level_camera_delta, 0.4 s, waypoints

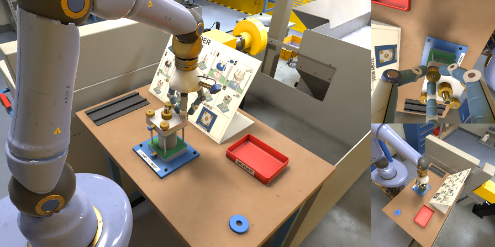R 10 478 630, 0 100 0, -91 0 -42, 24, tips 0 -18 145, 17 10 145, -21 9 146. Base. Camera 646, 2 64 77, 100 -3 0

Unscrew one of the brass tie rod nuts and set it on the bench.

R499500500500578500498t500500499i500500500m503499499 B500500500
